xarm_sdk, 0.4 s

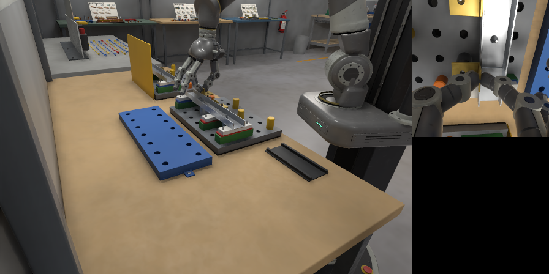R 502 -176 978, 8 4 -100, 92 38 9, 0, tips 0 -13 175, 30 98 176, 0 8 177, -30 95 176. Base. Camera 614 757 1282, -12 -87 -48, -99 12 3
arm.set_servo_cartesian([501.8, -176.0, 978.4, 175.1, -0.4, 112.5])
arm.set_gripper_position(0)
arm.move_thumb(0.0, -12.5, 175.0)
arm.move_index(30.3, 97.6, 175.6)
arm.move_middle(0.0, 7.9, 177.4)
arm.move_ring(-30.3, 94.8, 176.0)
base.move(0.0, 0.0, 0.0)

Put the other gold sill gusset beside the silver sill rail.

arm.set_servo_cartesian([502.3, -175.8, 972.3, 175.0, -0.4, 112.5])
arm.move_thumb(0.0, -0.3, 169.3)
arm.move_index(30.3, 97.8, 175.5)
arm.move_middle(0.0, -13.0, 166.6)
arm.move_ring(-30.3, 94.7, 176.0)
base.move(0.1, 0.0, 0.0)
